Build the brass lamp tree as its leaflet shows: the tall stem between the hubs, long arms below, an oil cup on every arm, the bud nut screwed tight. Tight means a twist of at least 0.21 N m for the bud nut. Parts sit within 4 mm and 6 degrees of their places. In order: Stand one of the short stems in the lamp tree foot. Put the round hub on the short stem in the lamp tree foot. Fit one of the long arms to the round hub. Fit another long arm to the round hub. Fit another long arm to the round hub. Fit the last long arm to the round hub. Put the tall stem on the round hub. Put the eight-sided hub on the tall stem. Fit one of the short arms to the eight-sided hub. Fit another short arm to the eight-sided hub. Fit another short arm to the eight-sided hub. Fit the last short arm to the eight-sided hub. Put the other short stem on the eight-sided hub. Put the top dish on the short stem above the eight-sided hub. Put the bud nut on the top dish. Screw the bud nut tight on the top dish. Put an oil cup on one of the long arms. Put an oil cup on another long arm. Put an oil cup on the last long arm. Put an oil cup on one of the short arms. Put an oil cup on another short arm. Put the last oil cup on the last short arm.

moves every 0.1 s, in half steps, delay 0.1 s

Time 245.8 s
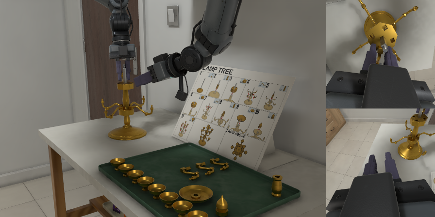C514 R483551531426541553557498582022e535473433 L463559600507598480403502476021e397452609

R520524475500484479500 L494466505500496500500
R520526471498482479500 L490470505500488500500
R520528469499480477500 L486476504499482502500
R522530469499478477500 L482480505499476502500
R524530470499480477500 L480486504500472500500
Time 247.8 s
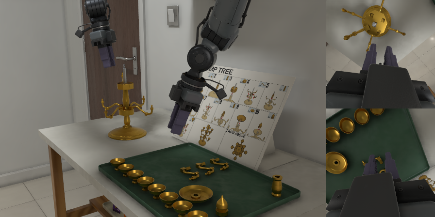C514 R508580499467594506474485595022e545465439 L451546593520598495466502406021e369451608

R525526472501480475500 L496498480500470500500
R528526471499480477500 L497500476498470499500
R528526471499482477500 L499500475496470499500
R524528476500482479500 L508498473494470498500
R522536477500484481500 L516498467493470496500
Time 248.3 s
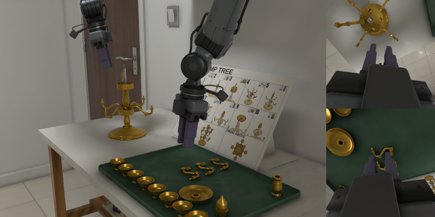C514 R515588490489599502454493588022e544465438 L451545587521598500495501400021e367452606

R515546486500490485500 L521498465491470495500
R507556492500494492500 L520498464490472497500
R505556497 L524498463489472496500
R503548499501498498500 L526498462489472495504
R499538497 L525498462489472495500
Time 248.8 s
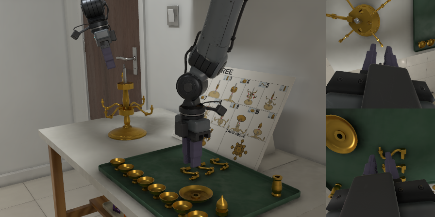C514 R519603487500600501445499584022e538473442 L457545576525597497526490404021e370458603

R498528499 L525498462489472495500
R502522501 L526498464489472495500
R500520500 L526498464489472495500e513518492
R500516500 L524498463489472495500
R500512500 L526498464489472495500
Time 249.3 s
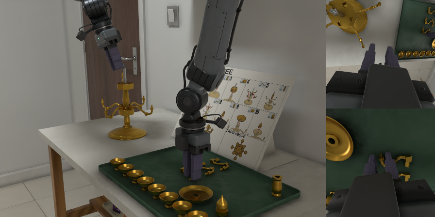C514 R519610486500600501445499583022e535476445 L463544566530595495548480415025e372463601

R500506500 L526498464489472496500
L526498464489470496503
L523498465489472495500
L521498465489474495500
L519498472491478495500
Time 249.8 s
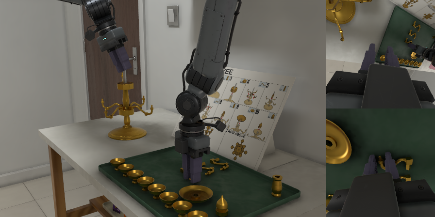C514 R519611487500600501445499583022e534477446 L470544557536593494569469434026e375469596

L515498479495484496496
L507500490
L504500495498498499500
L501500498498498499506
hold
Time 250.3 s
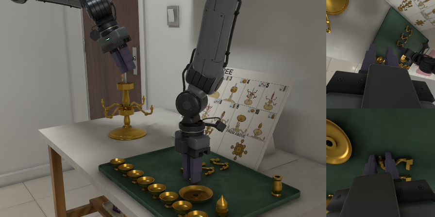C514 R519611487500600501445499583022e534477446 L473544552539592494576465445024e376473592

hold
hold
hold
hold
R500500500500500500478
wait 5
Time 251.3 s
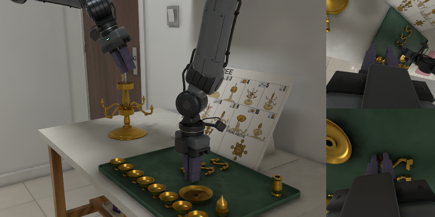C514 R519611487500600501445499583011e534477446 L473544552539592494576464445024e376473592

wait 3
R500496500
R500486500
R502474501
R500462500e523476488
R497454503499502502500
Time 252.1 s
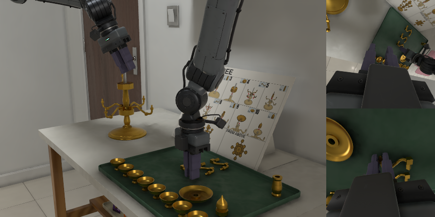C514 R519608487500600501445499583011e536475444 L473544552539592494576464445024e376473592

R493454508500506506500
R488458511501508511500
R482464517500512515500
R475468526500516521500
R472470529501520523500
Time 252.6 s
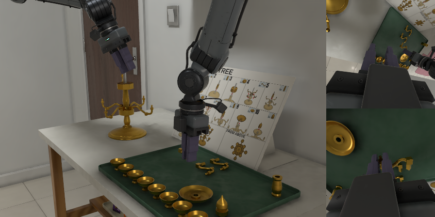C514 R516596489493600501451495587011e541469440 L473544551539592494576464445024e375472592

R472472529499520523500
R472472529499520523500
R471472533501520523500
R472472529501520523500
R472470531501520523500
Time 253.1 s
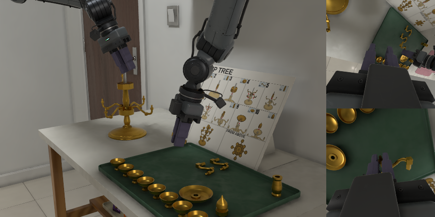C514 R508588498472596505470486595011e542468441 L473544552539592494576464445024e375472592

R473470532501518523500
R473470532501518523500
R473472532501520523500
R473472532501520523500
R473470532501520523500
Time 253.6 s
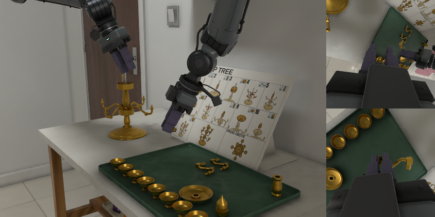C514 R500579507451586514495481598011e542469441 L473544552539592494576464445024e376472592

R473468532501520525500
R473468532501520523500
R473468533501520523500
R473468532501520523500
R475468532501520523500
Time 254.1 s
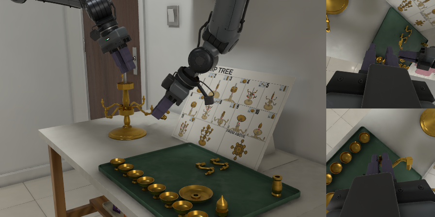C514 R493570516437573526518482597011e540471440 L473544552539592494576464445024e376472592

R477468533501520523500
R475470532501520523500
R475470532501520523500
R475468532501520523500
R475466532501518523500
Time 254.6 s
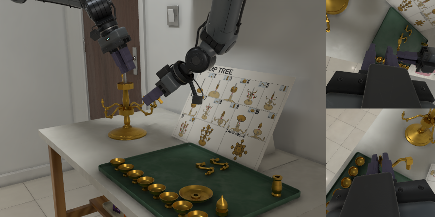C514 R486561526428558539540488591011e536474438 L473544552539592494576464445024e376472592

R475468532501518523500
R477470535502520521500
R475474532502518521500
R472482529501514517500
R470492530500512513500
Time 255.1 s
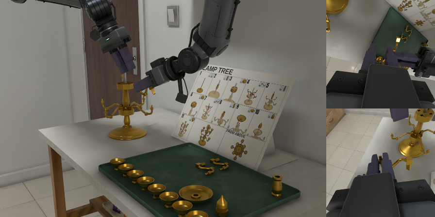C514 R480553535426542553557497582011e531478437 L473544552539592494576464445024e376472592

R465506531
R464514529
R470514522
R479510514500500500500
R489506509
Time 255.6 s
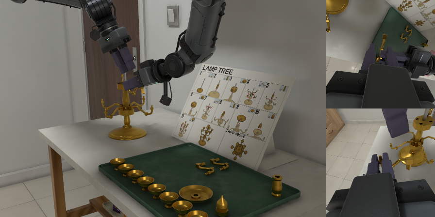C514 R471555542426538555560500580011e525483442 L473544552539592494576464445024e376472592

hold
R500500500
R498500499
hold
hold
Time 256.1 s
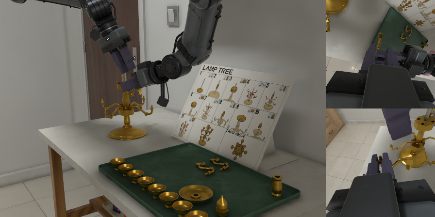C514 R470556543426539555560500580011e525483442 L473544552539592494576464445024e376472592

hold
L502502501
L504510501
L506516500
L511524499
L515528500503500499500
L515532500
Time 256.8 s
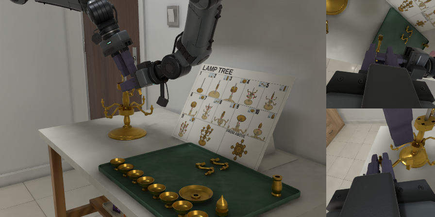C514 R470556543426539555560500580011e525483442 L475547552539592494576464445024e377474591

L513534498e516508495
L515532498
L515530500
L511526499
L508520500
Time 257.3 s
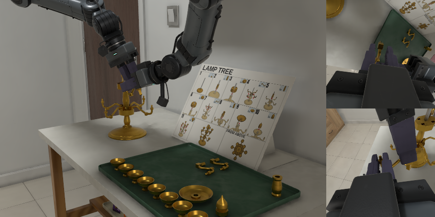C514 R470556543426539555560500580011e525483442 L479557551539592495576465445024e381477589

L504510501
hold
L500502500
hold
hold
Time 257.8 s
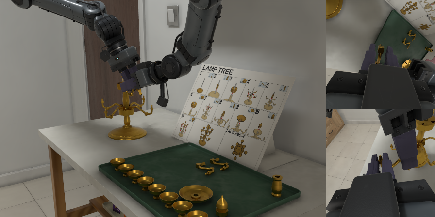C514 R470556543426539555560500580011e525483442 L480559552540592495576465445024e382477588

hold
L500498500501500498476
hold
hold
hold
hold
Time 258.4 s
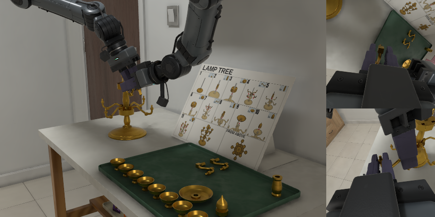C514 R470556543426539555560500580011e525483442 L480559552540591496575464445012e381477588

hold
hold
hold
R500500500500500500514
R500500500500500500509
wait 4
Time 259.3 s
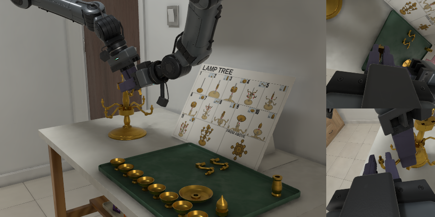C514 R470556543426539555560500580023e525483442 L480559552540591496575464445011e381477588

L500500500
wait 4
R502498501
R505498497
R511496493
R519492487500500500504
R527486479
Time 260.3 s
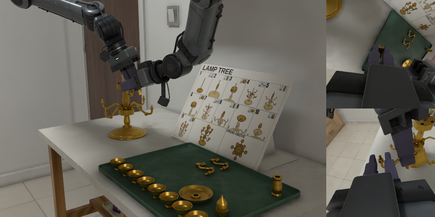C514 R471555542426539555560500580020e526482441 L480559552540591496575464445011e381477588

R533482475
R536482473
R536482473e524476476 L497498503501500503500
R528486477 L488496511505502506500
R521488486 L479494521508506509500
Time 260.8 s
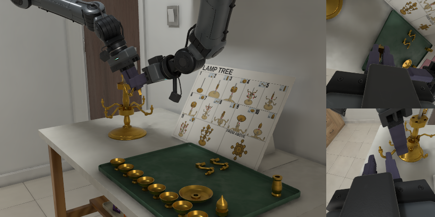C514 R480551535426539555560500580024e531477435 L480559552540592496576465445011e381477588

R513494493500500500503 L462490534512512514500
R505498497 L450486545517516520500e501480523
L446484552520516523500
L444482552520518523500
R500500500500500500495 L444482554519520520500
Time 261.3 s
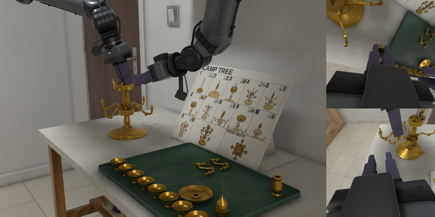C514 R483549533426539555560500580027e533475433 L468555563524597506571487431011e380472594

R500500500 L449480555516522517500e496472526
L454478559511526512500
R500500500500500500505 L461476559506532508500
L466478556503534505500
L475482553500534500500
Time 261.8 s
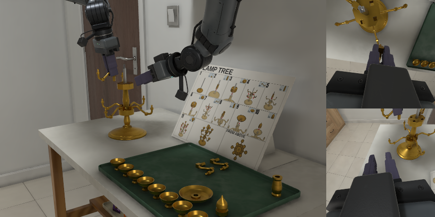C514 R483549533426539556560500580022e533475433 L456550577516598513554502416011e376464600

L485490550500534500500
L493498544500532500500
L506508533500524500500
L517516526500516500500
L524522516
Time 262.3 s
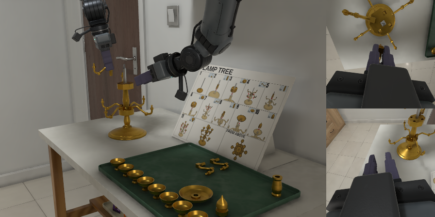C514 R483549533426539556560500580022e533475433 L453549590518598507526502403011e371457604

L527524508500502500500
L520520504
L512514502
L504510501
hold
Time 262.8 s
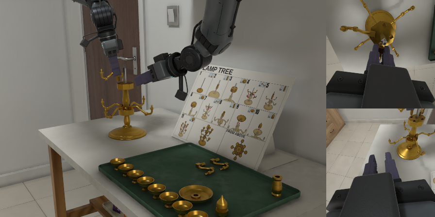C514 R483549533426539555560500580022e533475433 L458554592518598507524502403011e375460603

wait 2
L500500500
L502500501
L502502501
L502504501
L500504500
